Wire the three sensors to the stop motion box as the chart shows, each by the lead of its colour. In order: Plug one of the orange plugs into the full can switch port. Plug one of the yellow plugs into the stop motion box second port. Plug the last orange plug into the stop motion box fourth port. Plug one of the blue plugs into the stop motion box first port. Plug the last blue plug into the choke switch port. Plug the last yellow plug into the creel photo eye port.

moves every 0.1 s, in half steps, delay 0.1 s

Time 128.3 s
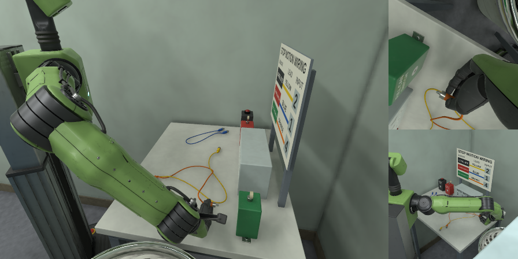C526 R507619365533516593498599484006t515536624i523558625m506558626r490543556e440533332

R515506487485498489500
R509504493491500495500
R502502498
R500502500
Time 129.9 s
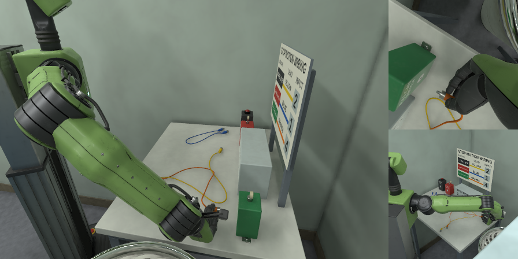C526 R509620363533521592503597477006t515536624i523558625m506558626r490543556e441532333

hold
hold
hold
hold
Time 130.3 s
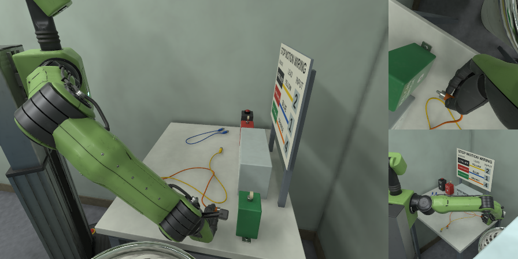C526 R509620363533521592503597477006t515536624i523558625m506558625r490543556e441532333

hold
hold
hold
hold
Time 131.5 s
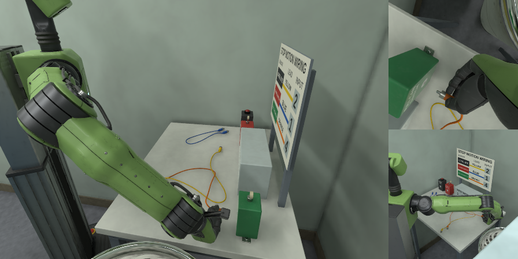C526 R513622363537526589502596471005t515537624i523557624m507558626r490543556e443531335

R514500499490500503500
R510500499494500501500
R506498499496500500500
Ri498490496m499484491
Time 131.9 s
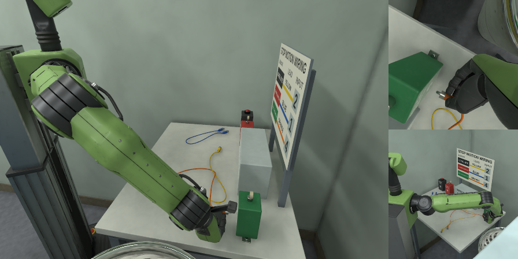C526 R515622363537531588501594466005t515537624i523556624m507558626r490543556e446529337

hold
hold
Rt503520490i499492497m497491496
hold
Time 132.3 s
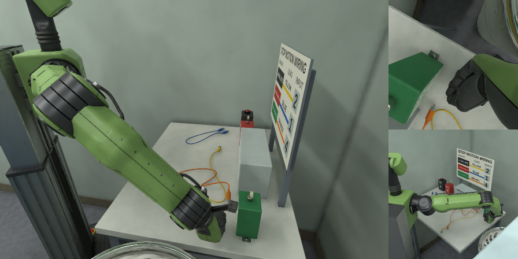C526 R515622363537531588501594466000t516545622i523553623m508552623r490543556e446529337

Rt499498502i501501502m499499502r500497510
hold
Ri500499501
Ri500496500
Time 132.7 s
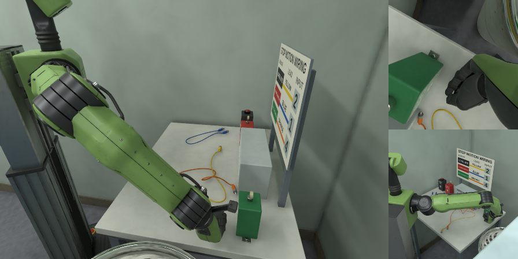C526 R515622363537531588501594466000t516543624i524554625m507551625r490540565e446529337

Rt500507498i499497499m499497499
Rt501518493i498493497m499492496r500501498
Rt503527487i497489494m499487493r500500497
Rt503526487i497488494r500500497
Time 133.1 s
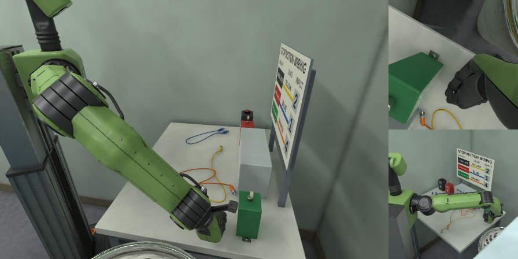C526 R515622363537531588501594466000t515547623i523553625m505549624r490541564e446529337

Rr500500497
Rt503520489m502494496r500500497
R500500500r500500497
Rr500501497
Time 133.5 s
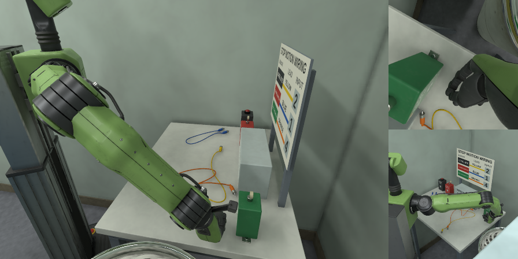C526 R515622362537531588501594466000t515551622i523555625m503544622r490540560e446529337

Rr500501497
hold
Rr500501498
hold
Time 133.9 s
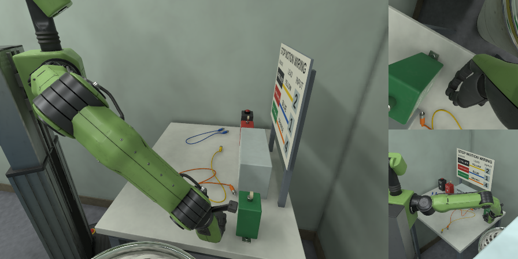C526 R515622362537531588501594466000t515551621i523555625m503544622r490542557e446529337

Rr500501499
Rr500501500
hold
hold
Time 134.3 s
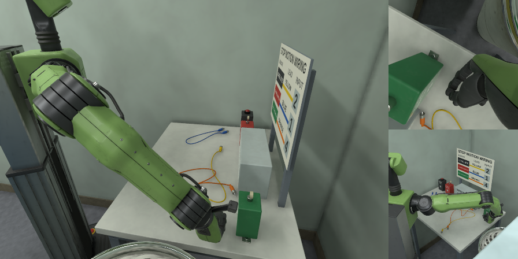C526 R515622362537531588501594466000t515551621i523555625m503544621r490543556e446529337

hold
hold
hold
hold
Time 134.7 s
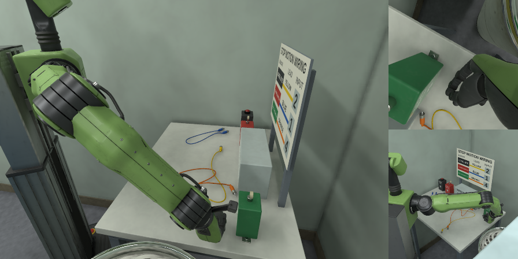C526 R515622362537531588501594466000t515551621i523555625m503544621r490543556e446529337

hold
hold
hold
hold
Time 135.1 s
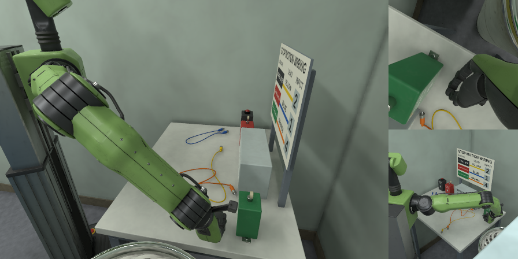C526 R515622362537531588501594466000t515551621i523555625m503544621r490543556e446529337

hold
hold
hold
hold
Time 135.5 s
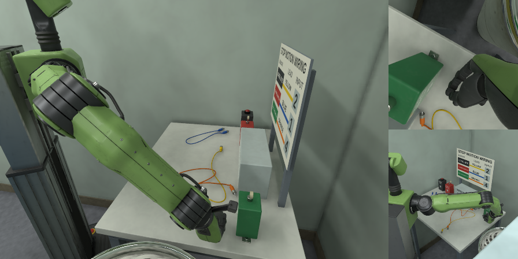C526 R515622362537531588501594466000t515551621i523555625m503544621r490543556e446529337

hold
hold
hold
hold
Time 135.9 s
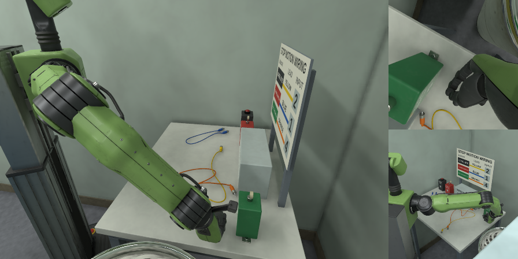C526 R515622362537531588501594466000t515551621i523555625m503544621r490543556e446529337

hold
hold
hold
hold
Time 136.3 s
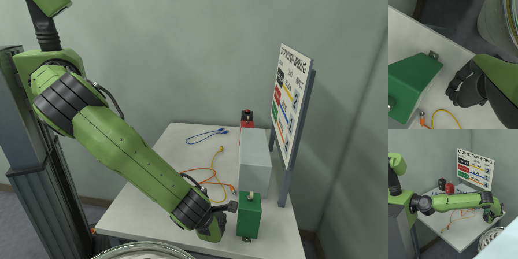C526 R515622362537531588501594466000t515551621i523555625m503544621r490543556e446529337

hold
hold
hold
hold
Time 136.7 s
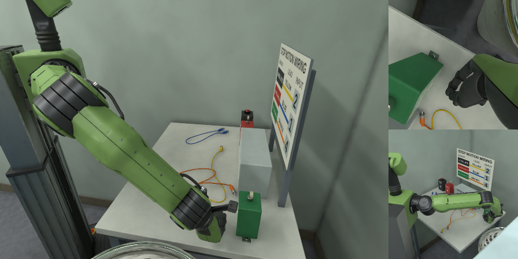C526 R515622362537531588501594466000t515551621i523555625m503544621r490543556e446529337

hold
hold
hold
hold
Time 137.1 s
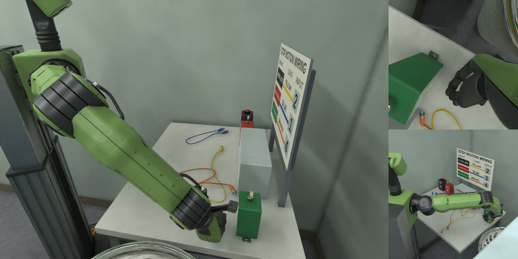C526 R515622362537531588501594466000t515551621i523555625m503544621r490543556e446529337

hold
hold
R494496503506502503500
R489494507511504507500t502509495i499492496m502500499r500499502
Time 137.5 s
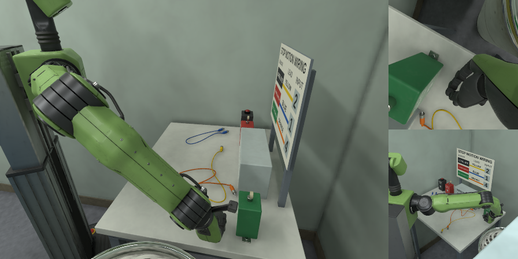C526 R515622363537530588500595468000t515551621i523555625m503544621r490543556e446530337

R485492507515508509500t501489501i500504499m502513502r500499505
R481492512519510512500t500475503i501512500m502524504r500499505
R477490514524512518500t499473504i500513501m501523504r500499506
R477490516524512522500t499480502i500511501m501516502r500499505
